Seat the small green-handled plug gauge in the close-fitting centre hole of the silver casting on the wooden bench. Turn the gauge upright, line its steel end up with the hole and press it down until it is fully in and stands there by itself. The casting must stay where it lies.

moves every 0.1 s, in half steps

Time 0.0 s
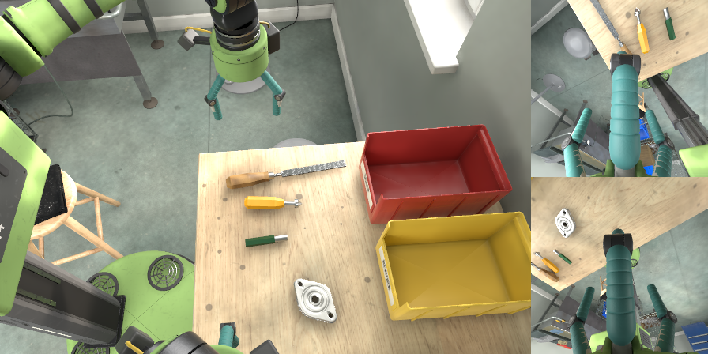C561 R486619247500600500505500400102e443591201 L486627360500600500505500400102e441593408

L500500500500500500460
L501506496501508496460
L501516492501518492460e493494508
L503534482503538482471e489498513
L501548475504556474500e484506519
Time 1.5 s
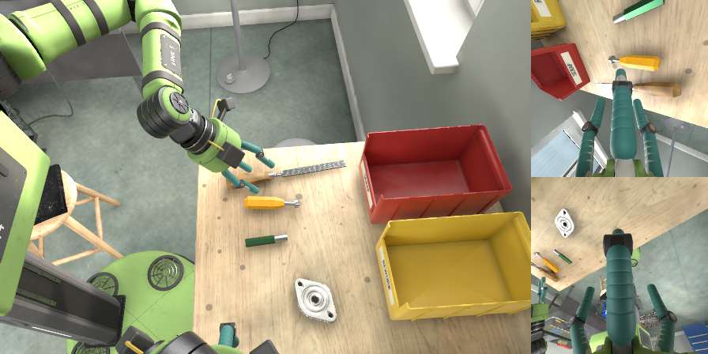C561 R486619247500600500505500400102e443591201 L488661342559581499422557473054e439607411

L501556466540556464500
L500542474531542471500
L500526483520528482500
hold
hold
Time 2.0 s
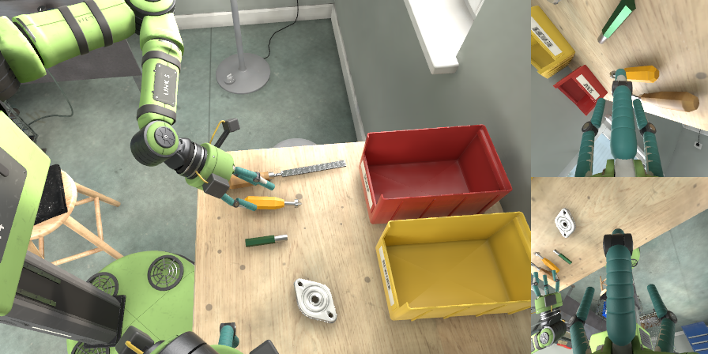C561 R486619247500600500505500400102e443591201 L489668337570571496429571503054e441612407

hold
hold
L502514501
L506528500500500500500
L506542500
L509546499500502500500
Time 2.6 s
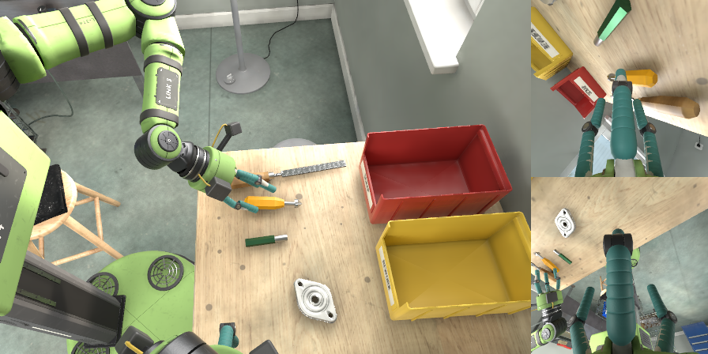C561 R486619247500600500505500400102e443591201 L489671337571571496429571504054e441614407

L508546501
L506540500500502500500
L504528501
hold
hold
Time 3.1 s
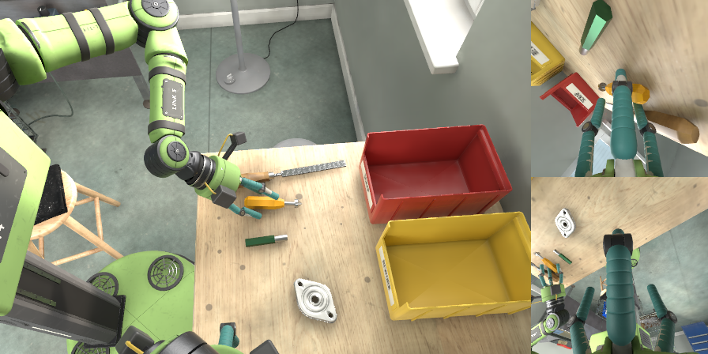C561 R486619247500600500505500400102e443591201 L491679337571571495429571505054e440618406

hold
L503502499500500500460
L504502500500500500460
L504502500500500500460
L503500499500500500463
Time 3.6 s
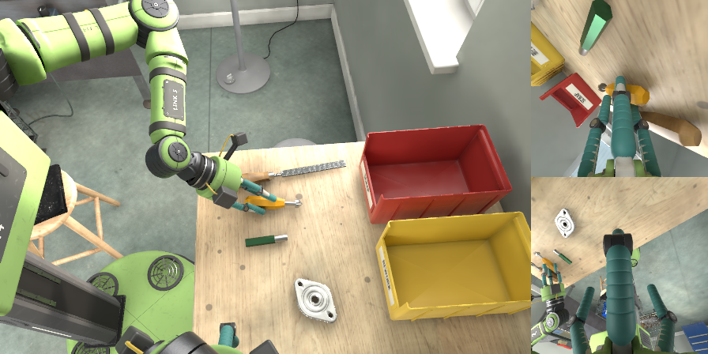C561 R486619247500600500505500400102e443591201 L491679337571571495429571505031e440618406

hold
L500496500
L500480500
L499458497497500501500
L501434481482492508500
L503422460464482516500e510466497
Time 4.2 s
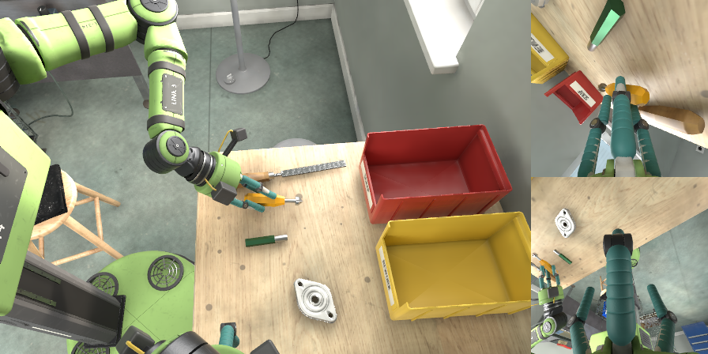C561 R486619247500600500505500400102e443591201 L491675337570571495429570504031e440616407

L508424436445472525500e515472489
L509436422433464534500e517484483
L514446415428460540500
L517450414427458544500
L522452418429456549500
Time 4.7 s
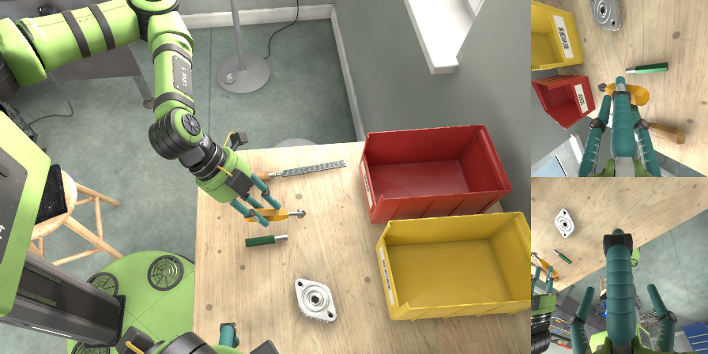C561 R486619247500600500505500400102e443591201 L493661323557579478420547462031e444613403

L526454422434456553500
L531458426437454557500
L535466428442454561500
L541474430445454562500
L544482433450456566500
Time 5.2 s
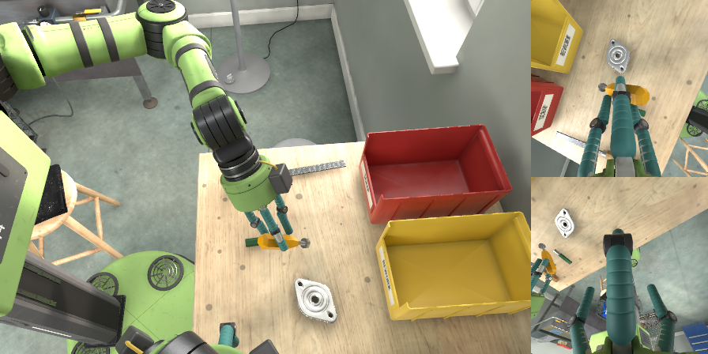C561 R486619247500600500505500400102e443591201 L499653307535582455433489427031e449616394

L548490437453456570500
L551498441459456572500
L553506443463458571500
L550512449471462568500
L542514459478470556500
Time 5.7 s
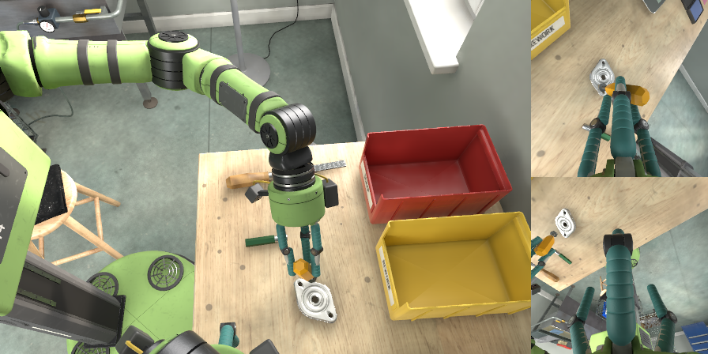C561 R486619247500600500505500400102e443591201 L510652293508576436481438424031e455619377

L531512471484478541500
L517508483490486524500
hold
hold
hold
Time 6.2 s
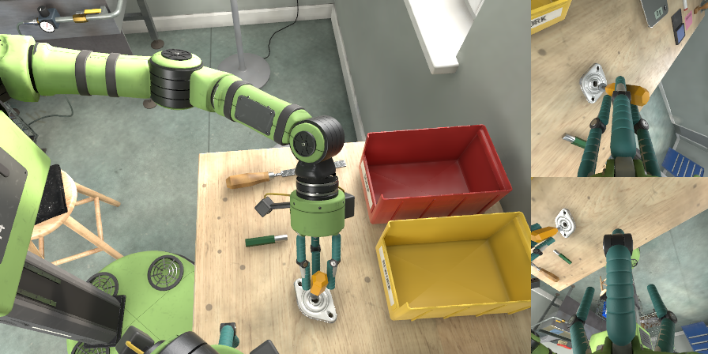C561 R486619247500600500505500400102e443591201 L514654289501572431502431428031e456620368

hold
L501510496501500498500
L501522492501500496500
L501532492e500506494
L500532494
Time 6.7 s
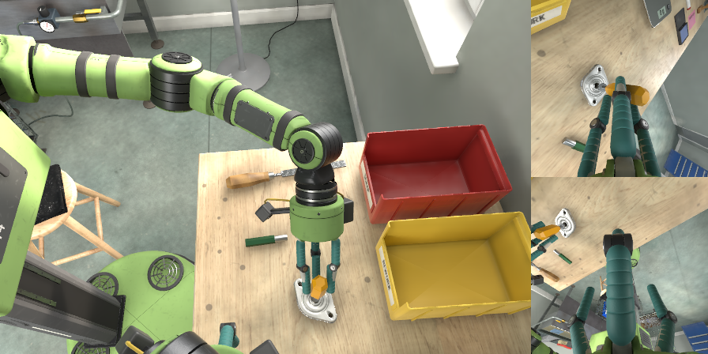C561 R486619247500600500505500400102e443591201 L515657288502573431501431427031e456621367

L501528498
L500526500
L500522500
L500520500500498500500
L498516499500488500500
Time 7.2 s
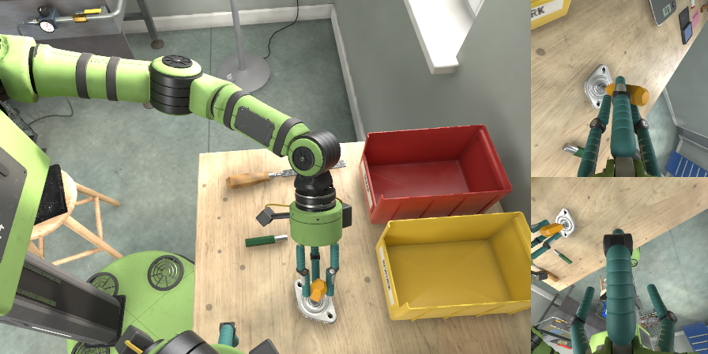C561 R486619248500600500505500400102e443591201 L515661288503572431501431428031e455622367

L498520499502472501500
L496522499502450501500
L494522498501432503500e479528558
L491524496501418503500e475546542
L491524494500410504500e469570507
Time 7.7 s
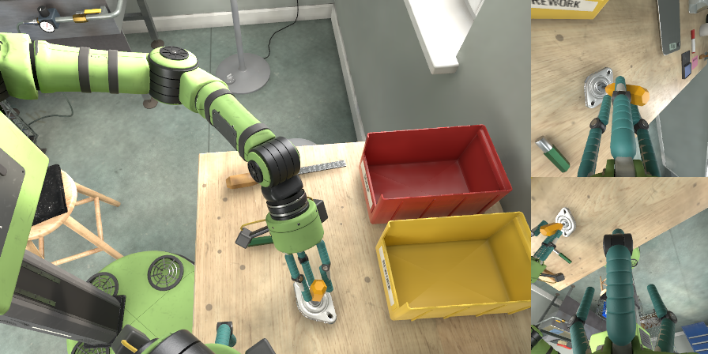C561 R485618248500600500505500400102e443591201 L514661288527572437525431432031e453626376

L491522494500404504500e473576476
L494522493499400504500
L495520491499396504500
L498520493499412504500
L500520496499434504500
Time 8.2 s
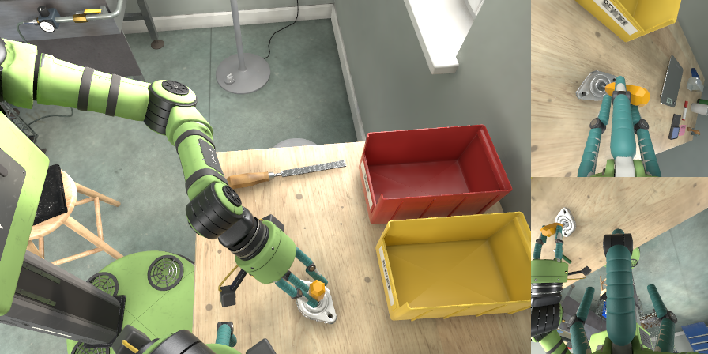C561 R485619248500600500505500400102e443591201 L512661286563571471563430466031e449638367

L501520498498472506500
L501520503498506506500
L504520506500546506500e500490549
L506522507502576505500e502478572
L508522507502594505500
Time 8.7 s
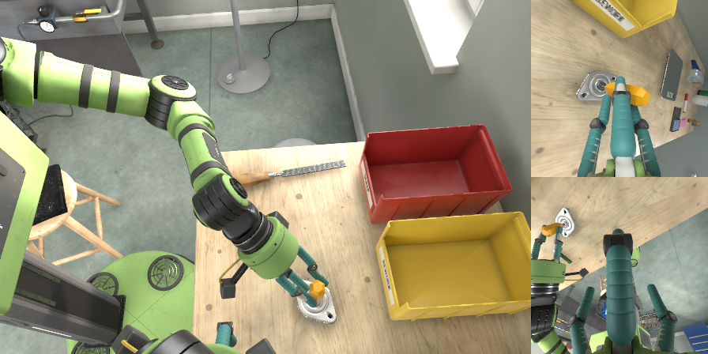C561 R485618248500600500505500400102e443591201 L512661287556572458556430455031e449637369

L508522507503598503500
L510522508503596503500
L512522507504594501500
L515522506504592501500
L512520503502578501500
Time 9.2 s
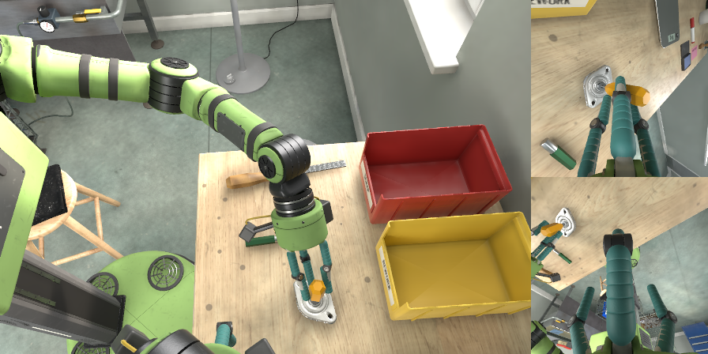C561 R485618248500600500505500400102e443591201 L514661288516572433516431429031e452629373

L510520502502558501500
L504520500503522499500
L503520499503488499500
L498522499504452500500
L494522498504428501500e470554548
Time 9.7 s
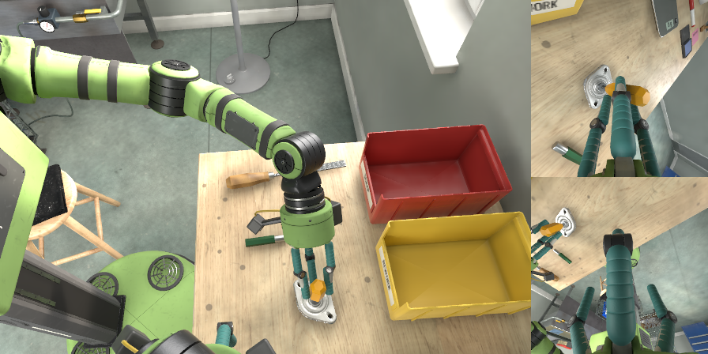C561 R485618248500600500505500400102e443591201 L514661288515572433514431429031e453628370

L493522497502410501500e463570528
L491522494501402503500e465570501
L494522493499396504500
L495520491499394504500
L497520492499400504500
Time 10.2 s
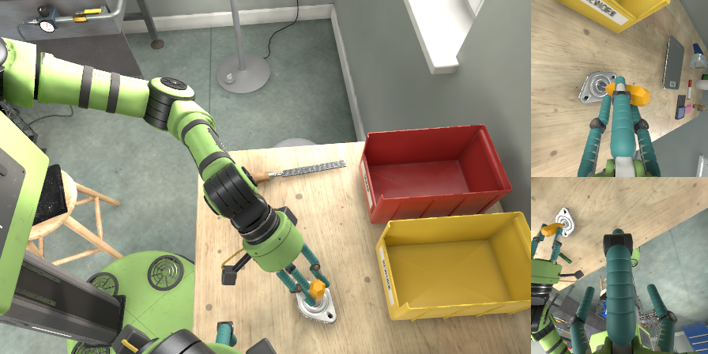C561 R485618248500600500505500400102e443591201 L512661287556572459555430454031e448639370

L498518493499418504500
L500518496498448506500
L500518500498486506500
L503518503498522506500e499498530
L504520506500560504500e503488563
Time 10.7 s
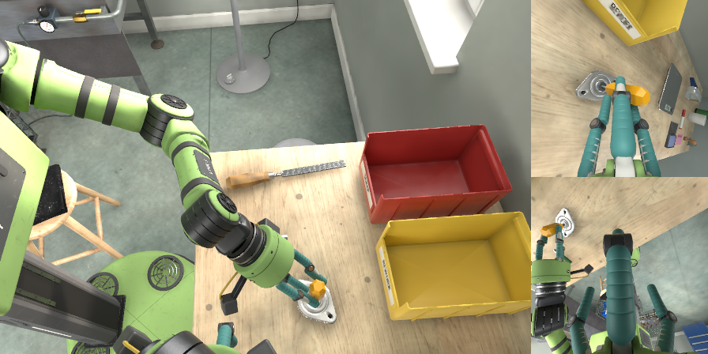C561 R485619247500600500505500400102e443591201 L512661286564572473565430470031e447642362

L506520507500586504500e507476576
L508520507502598505500
L510520508503600503500
L512520507504600501500
L513520505504598501500
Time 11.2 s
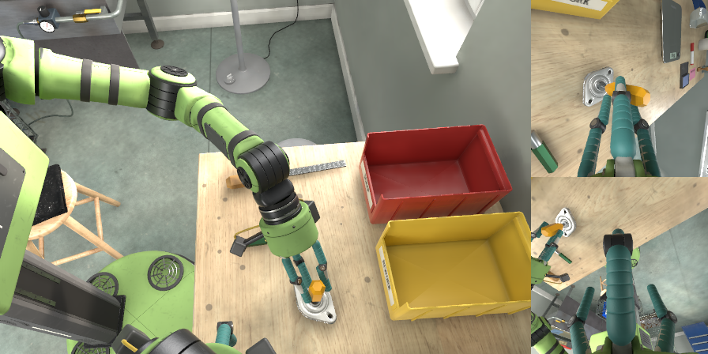C561 R485618248500600500505500400102e443591201 L513661288529572437529431434031e449635373

L512520503502588501500
L510520502502570501500
L506520500501536498500
L503520499503502499500
L499520497503464499500
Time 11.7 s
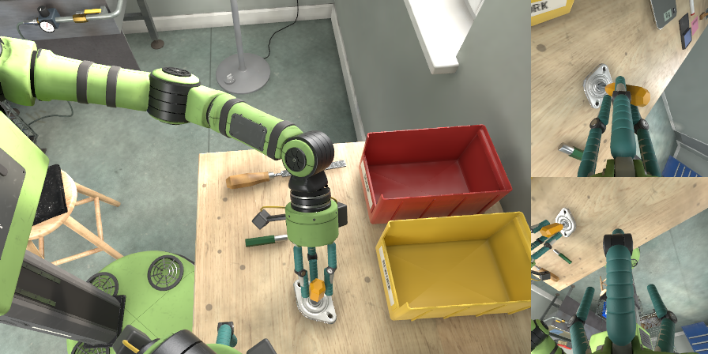C561 R485619248500600500505500400102e443591201 L514661288507572431506431428031e453628366

L496520499502434501500e471554547
L495520496502412501500e459574533
L493520495501400503500e458578503
L494520493500394504500
L495520491499392504500
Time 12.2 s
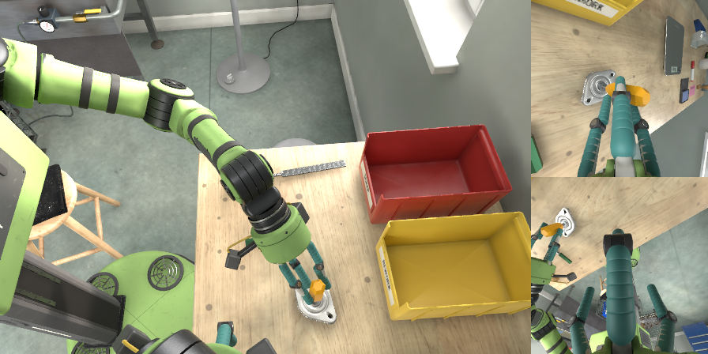C561 R485618248500600500505500400102e443591201 L513662287547572450547431445031e447640371

L495518491497396503500
L496518494497414503500
L498518495497440503500
L501518498499478504500
L502518501500514506500
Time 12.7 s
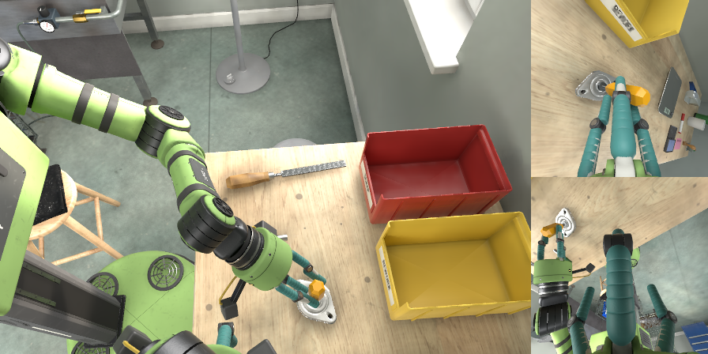C561 R485619247500600500505500400102e443591201 L512662286566571475565430472031e444645358

L505518504500554506500e506490556
L506520507502582507500e511478575
L508520507502600505500
L510520508503606503500
L512520507503606503500
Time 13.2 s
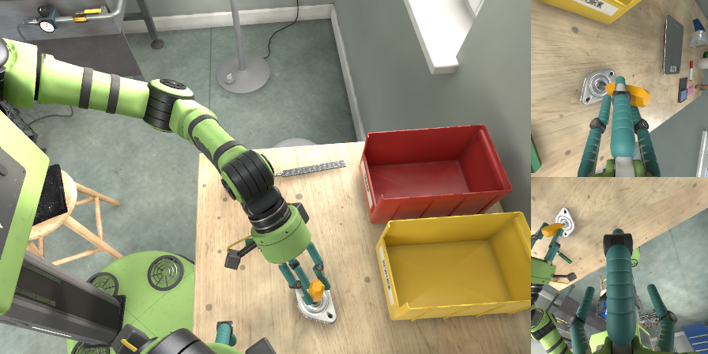C561 R485618248500600500505500400102e443591201 L513662288538572442538431439031e447640371

L515520506502604501500
L514518503502590501500
L510518502500570500500
L506512500501544498500
L504504500
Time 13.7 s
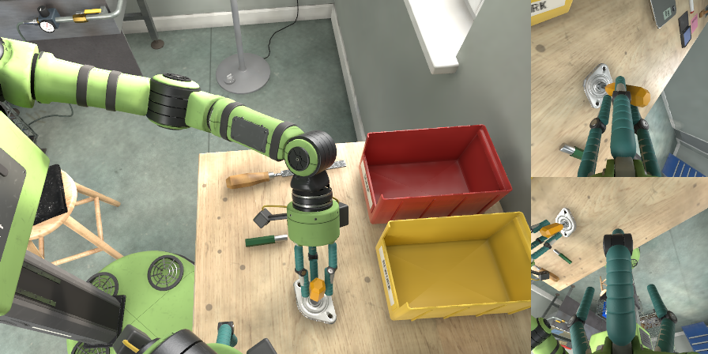C561 R485619248500600500505500400102e443591201 L514662288503572431502431428031e453630364

L503492499503508499500
L503480499
L503468499
L500460500
L500462500
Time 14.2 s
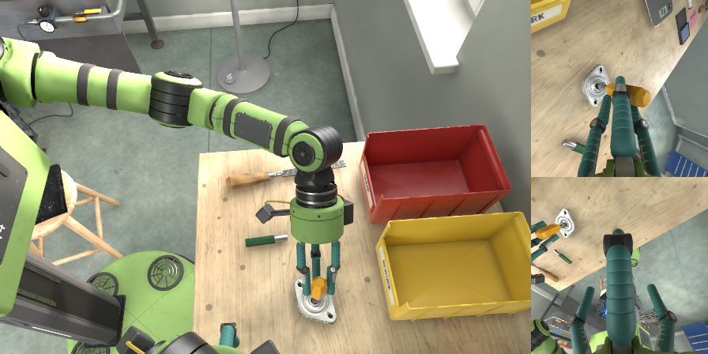C561 R486619247500600500505500400102e443591201 L515657288502573431501431427031e454627363

L500470500
L500482500
hold
hold
hold
L493496508504506489500
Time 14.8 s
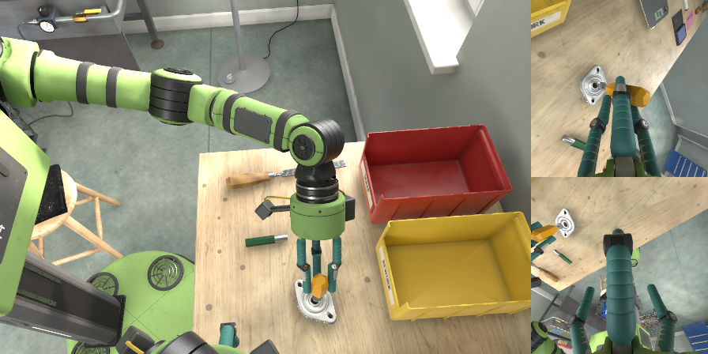C561 R486619247500600500505500400102e443591201 L515654288502573431501431427031e455625363

L483492517510512476500
L468488532517522457500
L456486545522530444500
L448488555528538434500
L444492560535542428500
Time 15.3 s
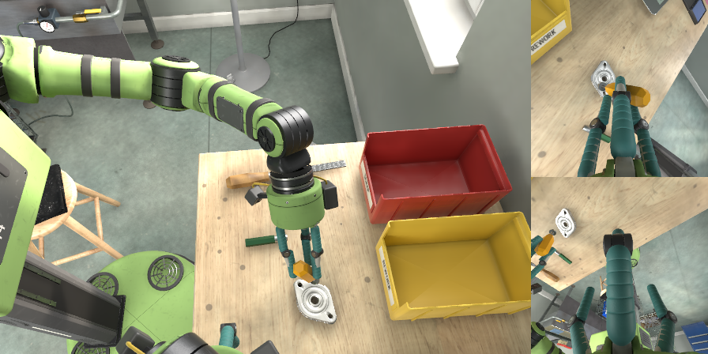C561 R486619247500600500505500400102e443591201 L509651295515578439470445422031e452628376

L445502562541546428500e474494588
L449510564547546430500
L454518568552548434500
L459526570555546438500
L464532574558546439500
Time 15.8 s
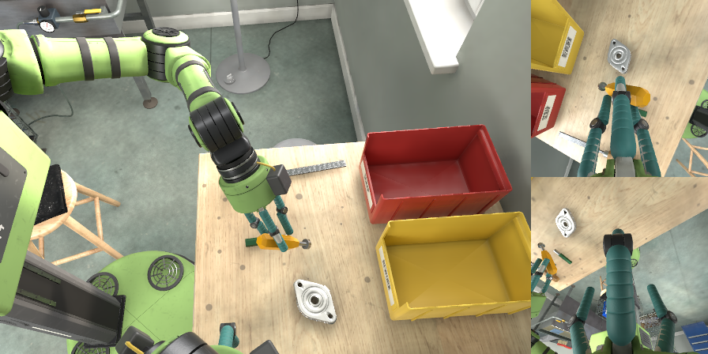C561 R486619247500600500505500400102e443591201 L498654309539582458429498430031e446627393

L467538577563546443500
L472544581566546448500
L478548584570544453500
L481550585573544456500
L486550585574540460500
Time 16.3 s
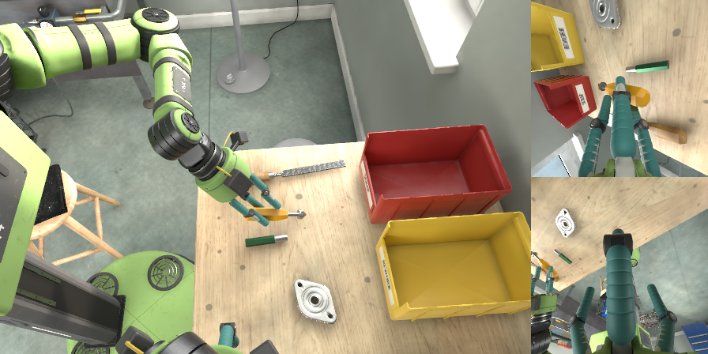C561 R486619247500600500505500400102e443591201 L493663325560578480421553469031e440625404

L489558577566534468500
L491566561553526476500
L493564538534516485500
L497552518e493512502
L500540506e497510497
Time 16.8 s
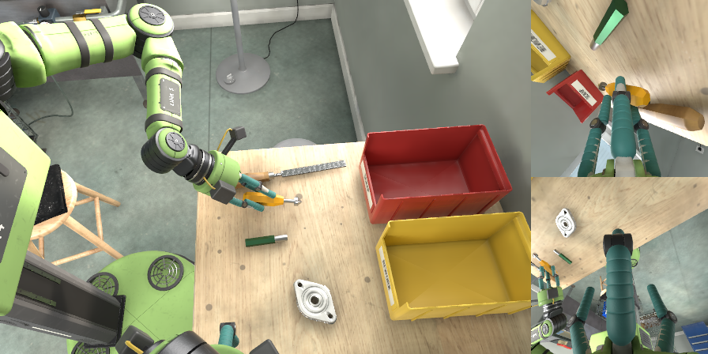C561 R486619247500600500505500400102e443591201 L491675337570571495429571504031e435627408

L500530500
hold
L500510500500500500523
hold
hold
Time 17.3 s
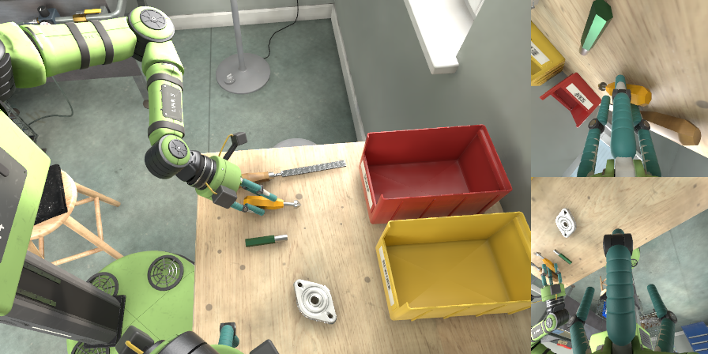C561 R486619247500600500505500400102e443591201 L491679337571571495430571505044e435628407

hold
hold
hold
L498480499
L497460497500498500484
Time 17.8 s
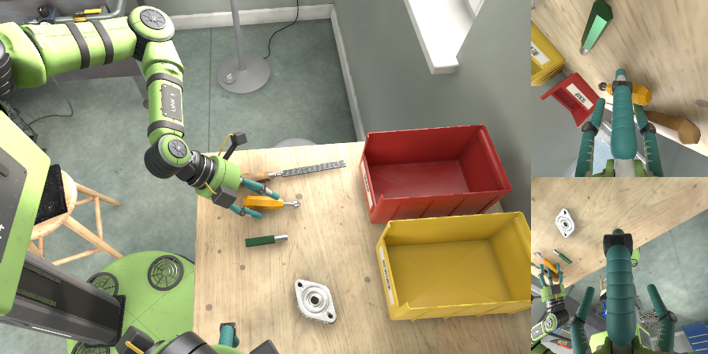C561 R486619247500600500505500400102e443591201 L491678337571571495429571505054e435628407

L495438474500494500500
L488436448500486500500
L479454412500478500500
L473480395500474500500
L475498400502476501500
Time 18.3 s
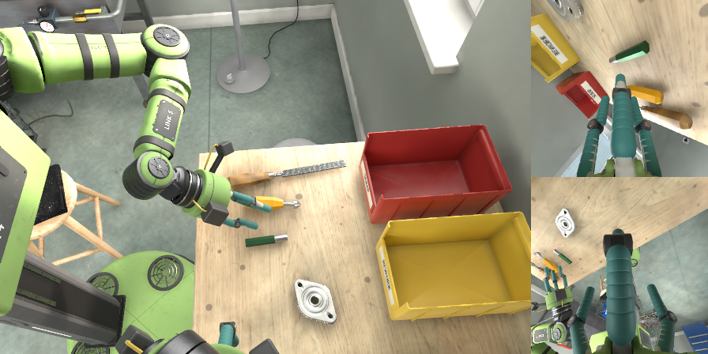C561 R486619247500600500505500400102e443591201 L487668323571571503429571496038e444629394

L479502423500480500500e536522394
L487500456
L493500480500494500500
hold
hold
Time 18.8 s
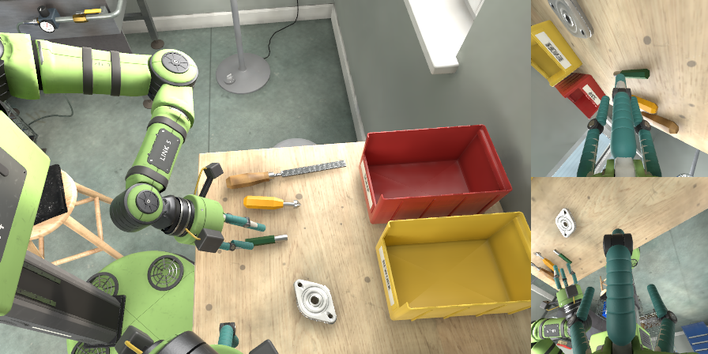C561 R486619247500600500505500400102e443591201 L485669315570571509430571491038e449632380

hold
L502514501
L504528501
L506544502
L508548501
L508546501
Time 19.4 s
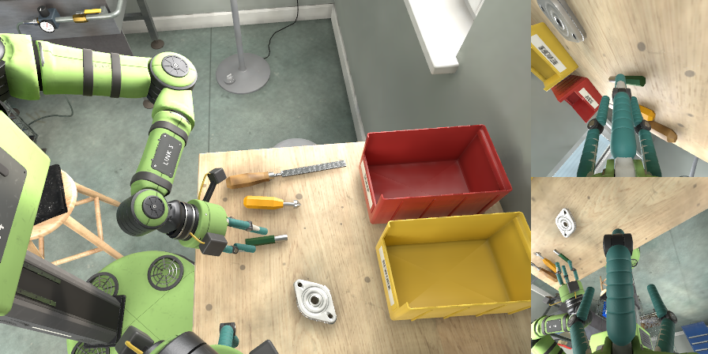C561 R486619247500600500505500400102e443591201 L486674315570571509430571491038e448634380

L506540500500502500500
L504526501
hold
hold
hold
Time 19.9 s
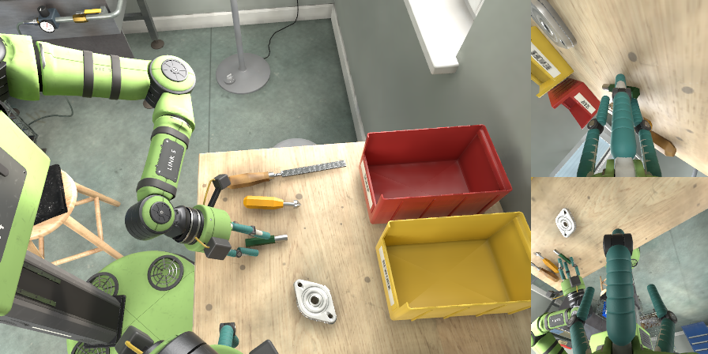C561 R486619247500600500505500400102e443591201 L487679316570571508430571492038e447636381

hold
L502504501500500500462
L504504501
hold
L504500500
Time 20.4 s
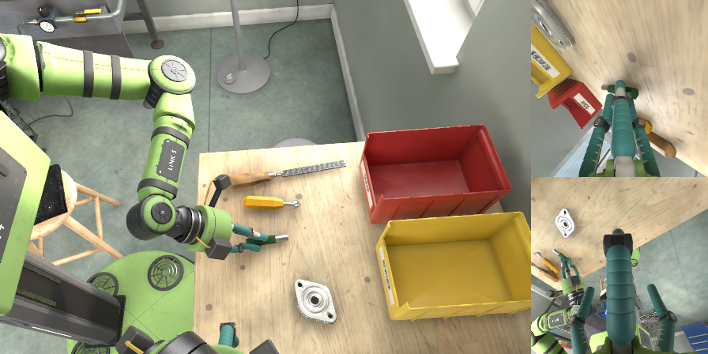C561 R486619247500600500505500400102e443591201 L487680316570571508430571492020e447636381

hold
L501496498
L498480499
L499458497496498500500
L503436488478492506500
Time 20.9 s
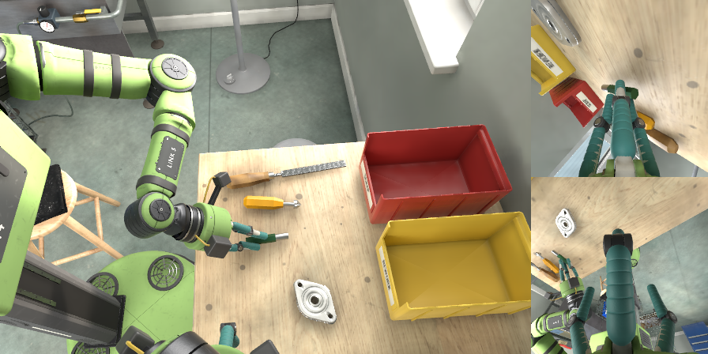C561 R486619247500600500505500400102e443591201 L487676315570571507430570491020e447635381

L510426476457486511500
L517430464434478519500
L524444456421474525500e489508523
L527454455417470530500e484516519
L530460456417468536500e483520515
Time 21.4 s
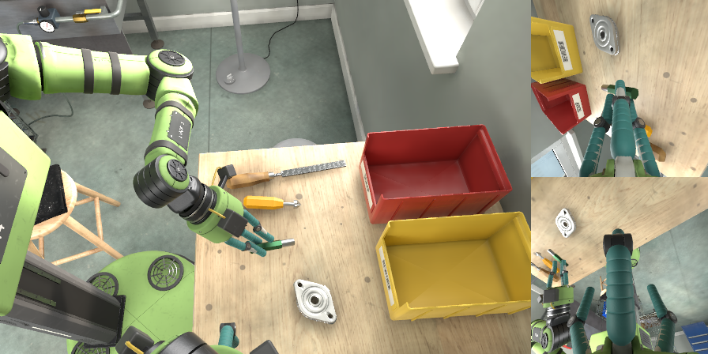C561 R486619247500600500505500400102e443591201 L491664308559579482426544450020e446635384

L532462457419466541500
L533466459421466546500
L537472461424466552500
L542478465428468557500
L545488468433468562500
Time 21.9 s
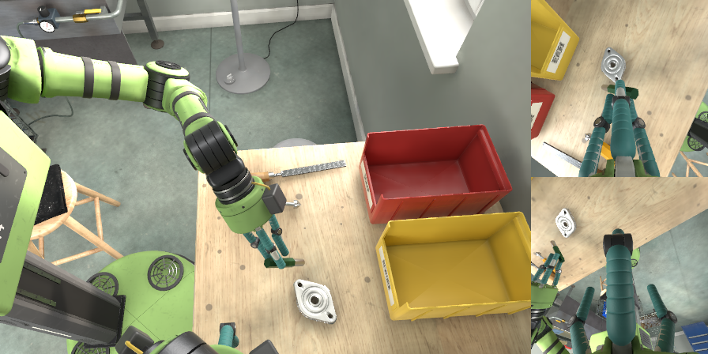C561 R486619247500600500505500400102e443591201 L499658299538578450437481424020e443640383

L549494470438470566500
L550504470442470572500
L552510471445474575500
L552518473451476575500
L551520475459480572500
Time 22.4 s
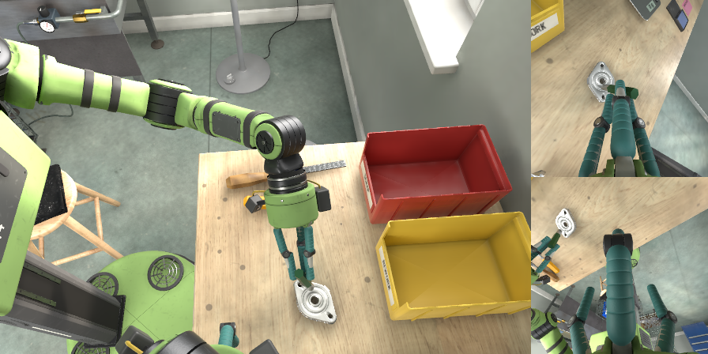C561 R486619247500600500505500400102e443591201 L510659293512565425477428434020e445642373

L540520479468484558500
L530516484479488543500
L516510491488492525500
hold
L502502501
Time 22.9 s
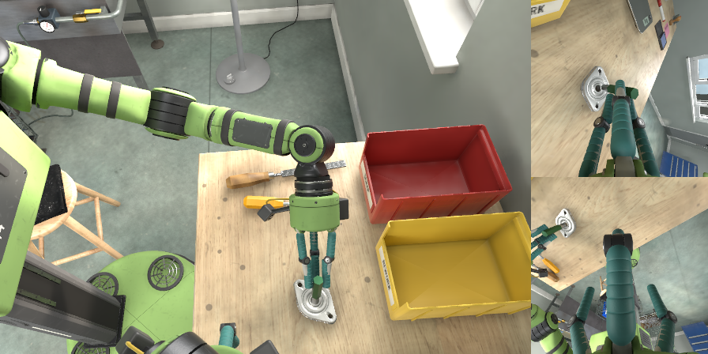C561 R486619247500600500505500400102e443591201 L515661291502556417501417444020e449638364

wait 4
L500500500
hold
L499502502
L499504504501500498500
L499508504
L499512504
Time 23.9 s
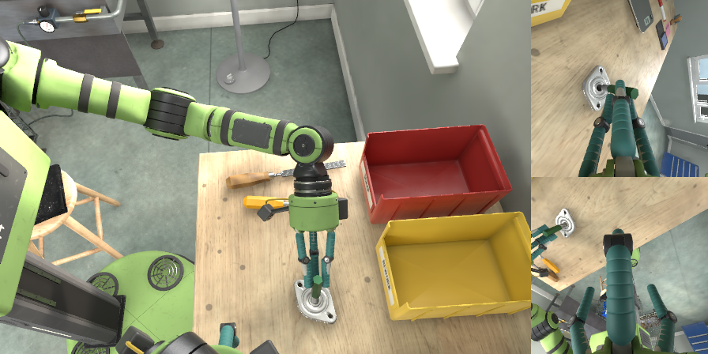C561 R486619247500600500505500400102e443591201 L515662291502556417501417444020e449638364

L499514502
L500514500
L500512500
L500510500
L500508504
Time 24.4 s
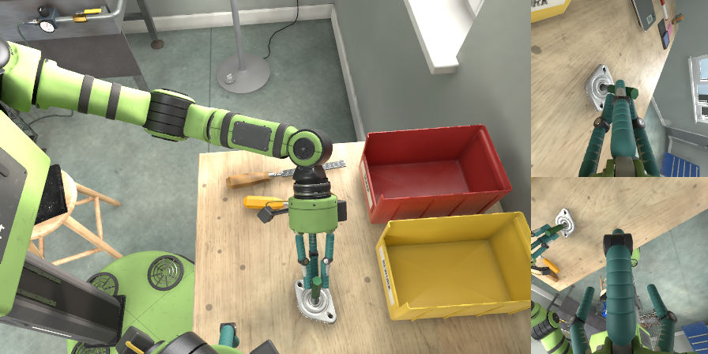C561 R486619247500600500505500400102e443591201 L515665291502556417500417444020e448639364

L500504506
L499504508
L500500506
L500500504504500501500
L501500503508500501500
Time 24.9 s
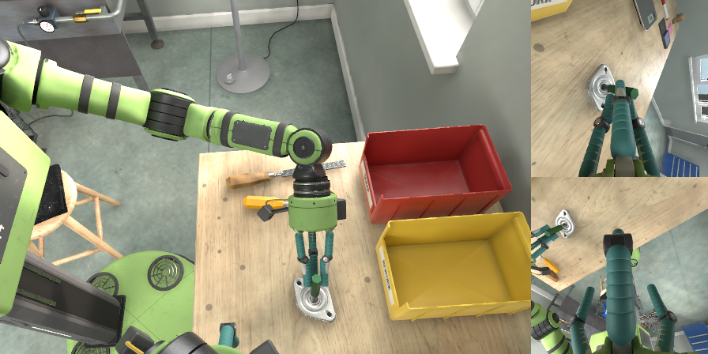C561 R486619247500600500505500400102e443591201 L514665293502557418501418443020e448639364

L501498498513500501500
L500498494517500500500
L500498489520500499500
L501500487520500499500
L501500487520500499500
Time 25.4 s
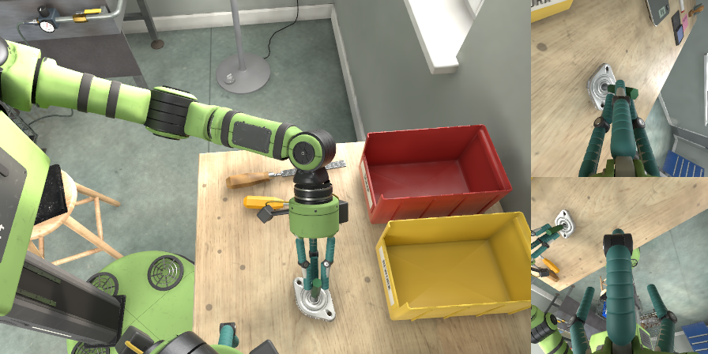C561 R486619247500600500505500400102e443591201 L514665291502567426501426433020e450636363

L500502489515500500500
L499504491511500500500
L501506492506500500500
L500508494
L500510496
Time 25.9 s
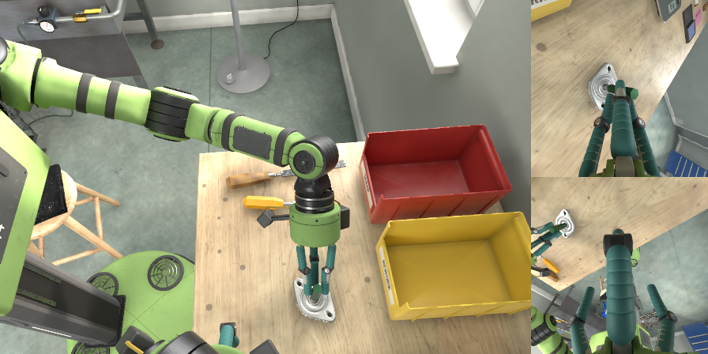C561 R486619247500600500505500400102e443591201 L515666289502572431501430428020e451634360

L500514496
L500514496
L499514497
L501512498
L500512500
